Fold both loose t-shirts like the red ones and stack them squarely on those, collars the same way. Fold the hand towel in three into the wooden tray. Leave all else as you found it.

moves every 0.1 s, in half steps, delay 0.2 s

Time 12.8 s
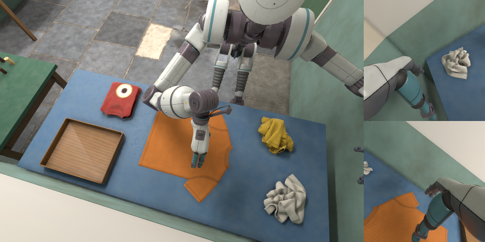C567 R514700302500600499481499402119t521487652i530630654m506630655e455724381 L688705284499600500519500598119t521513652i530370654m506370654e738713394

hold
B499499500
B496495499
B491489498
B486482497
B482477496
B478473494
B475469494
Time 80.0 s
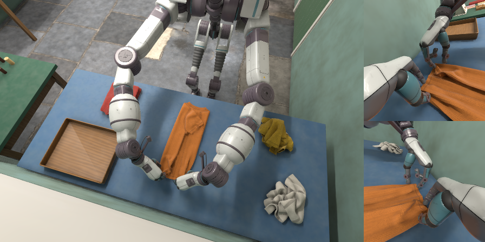C567 R465752286523597512554498416017t521532653i523584654m509554593e427684411 L494752276486596522588502548017t521468653i523416655m509446593e587699368

R498516500t500501500i500501500 L498514500
R500516500t500505500i500498500m500500498 L498516500
R502516500t500506499i500496499m500499496 L500516500
Rt500506499 L502510500
Ri500497500m500500496
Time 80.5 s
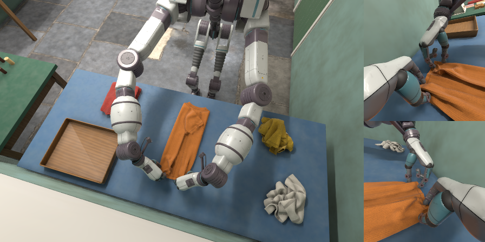C567 R465757286522597512554498416013t522535653i523582654m509554591e428687410 L494756276486597522588502548017t521468653i523416655m509446593e586701369

R500504500t500501500i500500501m500500496 L500504500
Rt500499501i500501501
Rm500501498 L500504500
Rm500501501
Rm500501502
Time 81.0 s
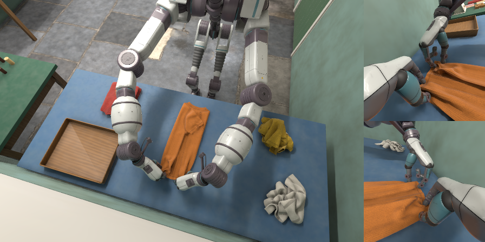C567 R465757286522597512554498416009t522538653i523581654m509554586e428687410 L494756276486597522588502548016t521468653i523416655m509446593e586701369

R500506498m500500503 Li500501500
R502508498t499499500 L498506498t500499500i500502500
R502510498m500500502 Lt500497499i500503499
R502510496m499500505 L496506498t501491498i501509498m500500497
Rt500501500i500499500m499500504 Lt501484496i502515496m500501496
R502508496t500506499i501495499m500500501 L498504496t502478494i504521494
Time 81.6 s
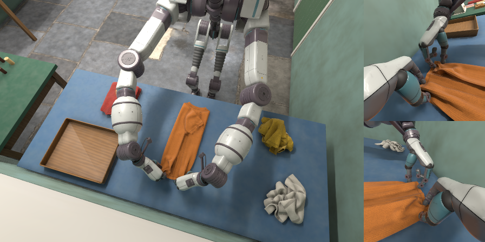C567 R465757286522597512554498416010t522537653i523581655m509554589e429687410 L493756276486597522588502548014t522466653i523418654m509446593e585701369

Rt500513497i501489497m500500496 L498502496t502482494i503517494m500500496
R502508498t501520494i503482494 Lt501487496i502512496m500500496
R500508498t501521493i503481494m500500496 L496500498t501487496i502512496m500500496
Rm500500496 Li502513496m500500496
R502504498m500500496 L496500498t501485495i502514495m500500496
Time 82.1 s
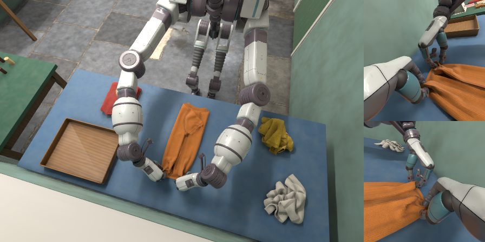C567 R466757285522597513554498416000t523547651i525571652m508554589e430688409 L493756276486596522588502548000t523453650i525431652m509446586e584701369

R502504496t500516494i502485494m500500496 Li502516495m500500496
Rt500517494m500500496 L496502498t501484495i502516494m500500496
Rt501517494i503484494m500500496 Lm500499497
Rm500500496 Lt501482494i503517493
Rt501517494m500501497 Lm500498499
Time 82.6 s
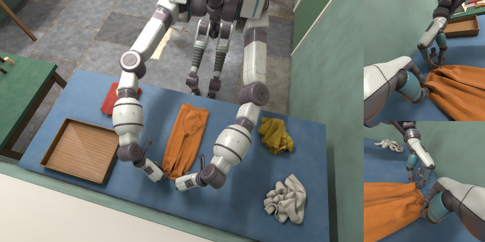C567 R466757285522597512554498416000t523548651i525570652m509554583e431688409 L492756276486597522588502548000t523453651i525431653m509446580e583701369

hold
Ri502483494
Rt500518494 Lt501482493
hold
Rt501519493i503482493
Rt501519493
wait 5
R500506498
hold
hold
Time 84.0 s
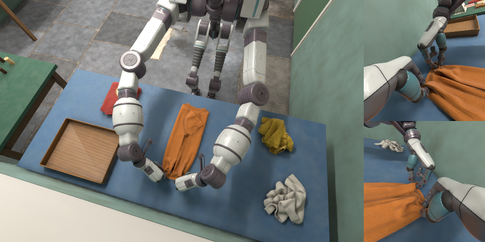C567 R466757285522597512554498416000t523548652i524571653m509555579e431688409 L492756276486597522588502548000t523453651i525431653m509444579e583701369

hold
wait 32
R500482502498500500500 L500480502498500502500e522492497
R502458506494500502500 L500458504494500502500
R502442512492500502500e449460526 L504442510492500502500
R505442518492500502500i503481493 L505442516492500504500
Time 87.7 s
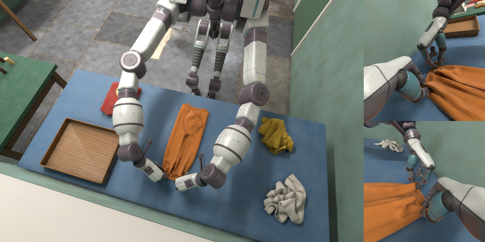C567 R466755285522597512554498416000t523548652i524571653m509555579e428686410 L492754276486597521588503548000t523453651i525431653m509444579e587699368

R505446520494500502500 L507446520494500504500
R507450522494500502500t501519493 L509450524494502504500
R509450528492500502500t501520492 L511454528494502504500
R509450534492500502500i503481492e451460534 L513454532494500504500e562490504
R513452540494500502500e455456537 L513452538494500504500
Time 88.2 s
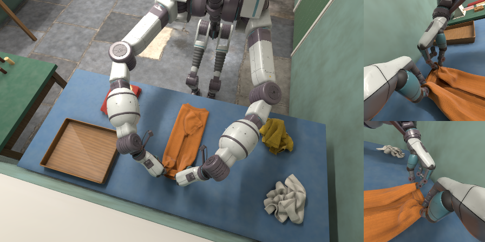C567 R468741289520598505554494416000t523548652i524570654m509555579e416676417 L494740280484598514588508547000t523453651i525431653m509444579e601698368

R515454543494500502500 L515452543494500504500
R516458547494500502500 L516460549494500502500
R516458549492500502500 L518462551494500502500
R516460553492498502500 L518462555494502504500
R518464559494498502500e463460543 L520464557494502504500
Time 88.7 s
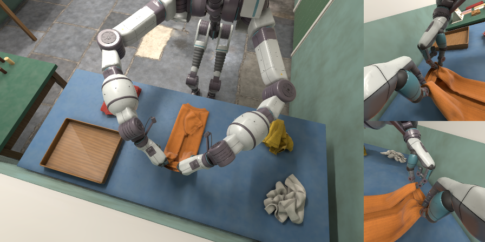C567 R471730300517599498554489417000t523548652i524570654m509555579e405666427 L497729290482598507587513547000t523453651i525431653m509444579e617696370

R520468561494500502500 L520468559494500504500e561492516
R520470563494500502500 L524470561494500504500e563490518
R522474565494500502500 L524472563494500504500e561492520
R522476567494498502500 L524478567496502502500
R522480569494498502500 L524482569496502502500
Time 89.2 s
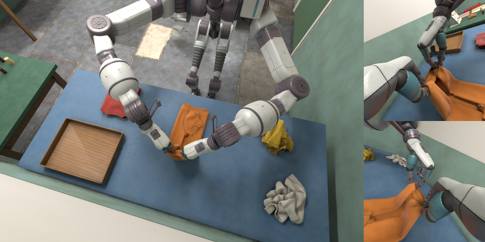C567 R476721315515599491554484418000t523548652i524570654m509555579e395656439 L503720305479598500587519546000t523452651i525431653m509444579e633694375

R522484571494500502500 L524484569494502502500
R524488571494500502500e477476541 L524488571494500504500
R524490567e479476539 L524492567494500504500
R515494545498498500500 L517496545
hold
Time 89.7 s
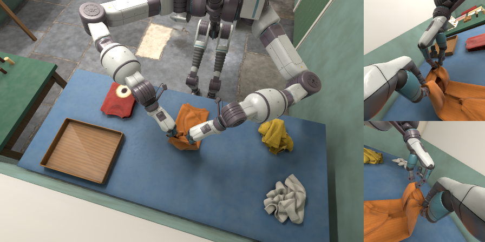C567 R482717332513598485555480419000t523548652i524570654m509555579e389649450 L509716322477597494586523545000t523452651i525431653m509444579e648695381

R500502498500500500500
hold
hold
R500498502
hold
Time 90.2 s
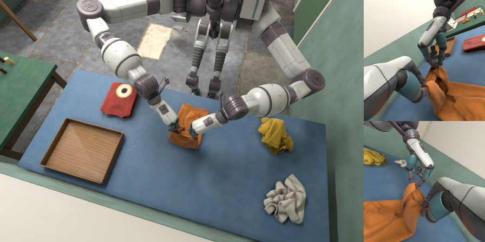C567 R483717336513598484555480419000t523548652i524570654m509555579e388649451 L510716326476597494586524544000t523452651i525431653m509444579e649695382

R500500502 L500500502
R500500502 L500498502
R500498502
hold
hold
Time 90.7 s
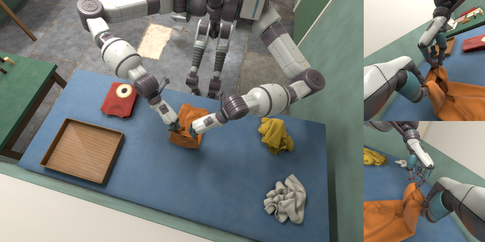C567 R483716336513598484555480419000t523548652i524570654m509555579e388649451 L510716326476597494586524544000t523452651i525431653m509444579e649694382

hold
R502500504 L502502504
R509500528498500500500 L511500528498500500500
R518500555494500502500 L520500555494500502500e541496523
R524500573492500504500 L526500571492500504500
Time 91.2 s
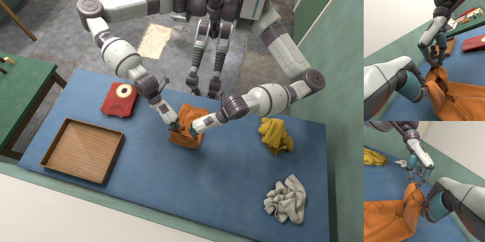C567 R483716338513598484555479419000t523548652i524571654m509555579e387649452 L511716328476597493586524544000t523452651i525431653m509444579e650695383

R526502575492500504500e479504537 L526504575492500504500
R522510571494500502500e481508535 L526510571494500502500
R522518567494498502500 L524516567494502502500
R520520565494498502500 L522520565494502502500e543504535
R522518565494500502500 L522518565494500504500e541500537
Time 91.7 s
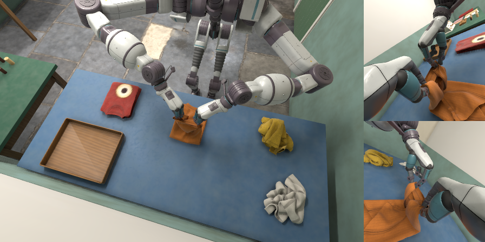C567 R489718356510597477556475421000t523548652i524571654m509555579e382651462 L517718346474596486586529543000t523452651i525431653m509444579e663696391

R520524563494500502500 L522524563494500502500
R520530561494500502500 L522530559494500502500
R518532555492500504500 L518532555494502502500
R516534553492500504500 L518534553494502502500
R514538549494500502500 L516536549494500502500
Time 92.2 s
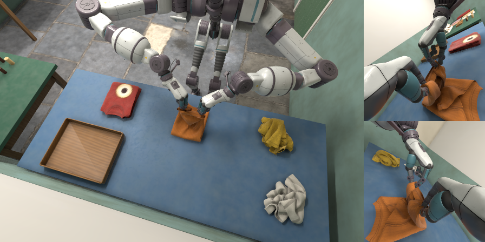C567 R494724371508595471556471422000t523549652i524571654m509555579e378660468 L523724361472594480585534540000t523452651i525431653m509444579e672698400

R515540545494498502500 L516538547494500504500
R515542541494498502500 L515542543494500504500
R513544536492500504500e498538506 L513544536494502502500
R511546532492500504500 L511546532492502502500
R509548528492500502500 L509548526492500502500e515518527
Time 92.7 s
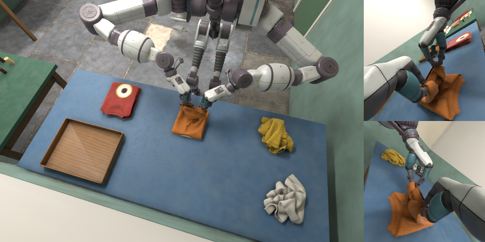C567 R498734382506593465557468425000t523549652i524571654m509555579e377671471 L526734372470592475584538538000t523452651i525431653m509444579e679703409

R507550524494500502500 L507550522494500504500
R505552520494500502500 L505550518494500504500
R504552512494500504500 L506552514492500502500
R504550508492500502500 L504548510492500502500
R502532504 L502532504
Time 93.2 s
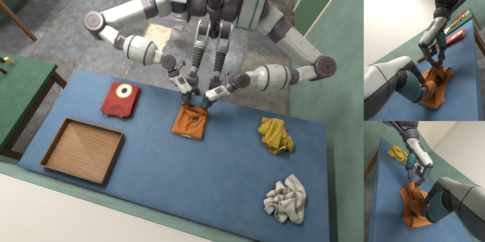C567 R499747387504591459558464427000t523549652i524571654m509555579e377682472 L528746377468589469583542535000t523452651i525431653m509444579e682709416

hold
hold
hold
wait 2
R500502498e500492494 L498500498
R500502496e502492492 L498502498
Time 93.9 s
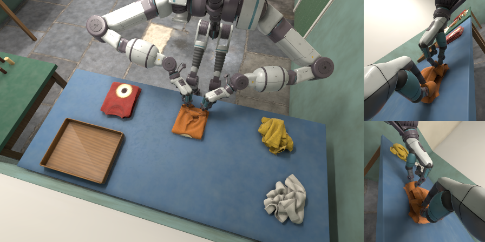C567 R499751388504590457558463427000t523549652i524571654m509555579e377687473 L528750377467589467583543534000t523452651i525431653m509444579e682711418

Re502498496
L500500498
hold
hold
R496484488502500500500 L496486488502500500500
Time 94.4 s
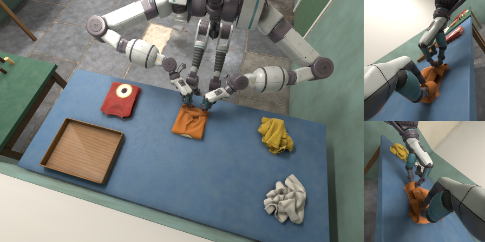C567 R499751387504590457558463427000t523549652i524571654m509555579e377686473 L528751377467589467583543534000t523452651i525431653m509444579e682711418

R493468476504500500500 L493470476504500498500
R489456468506500498500 L489456468506500498500
R489456468506500498500 L489454468506500498500i503518493
R487452466508500498500e500448488 L489452466506500498500
R489450464508500496500e502444488 L487452464506500498500e481468463
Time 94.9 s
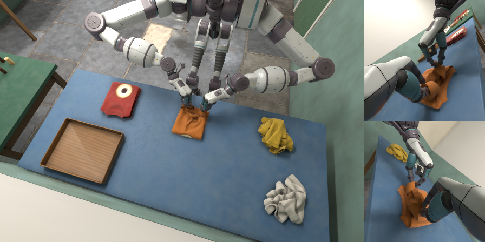C567 R497744382505592460558465426000t523549652i524571654m509555579e377679471 L526743371468590470584541536000t523452651i525431653m509444579e680708412

R487450462508500496500e504446488 L485452459508500496500
R485452457508500496500e504446488 L485452457508500496500t501482494i503519493
R484452451508500498500 L484452451508500496500
R482452443508500498500 L482452445508500496500
R480450435510500496500 L476450435510500498500t502480493i504520492
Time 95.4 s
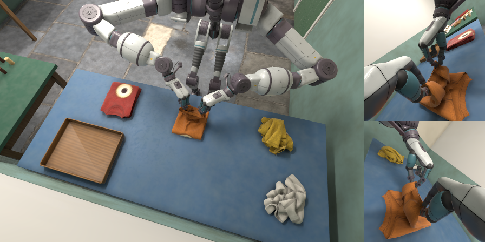C567 R494732372507594467557469424000t523549652i524571654m509555579e378665467 L523731361471593476585537538000t523452652i525431654m509444579e674700403

R476452427510500496500 L474452427510498496500
R476454425510500496500e521438471 L472454427510498496500
R478458431510500496500e523440471 L476458431510500496500t501480492i502521491
R484468447510500496500e521452475 L484468447510500496500
R489482468508500496500e515468484 L489484468508500498500
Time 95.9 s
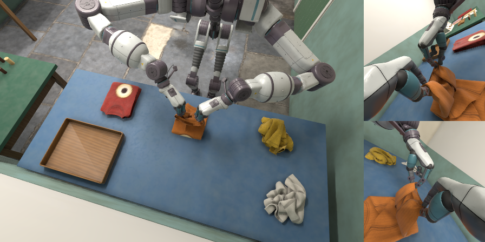C567 R489720355510596475556474421000t523549652i524571654m509555579e383650461 L517719345473595485586530542000t524452652i526431654m509444579e663695391

R498494496500500500500 L498496496500500500500
R505508522494500502500 L507510522494500502500
R516522551490500504500 L518520549490498504500
R520536567488502504500 L524534567488500504500e547514542
R522544569488500504500 L526544569488500504500e545516544
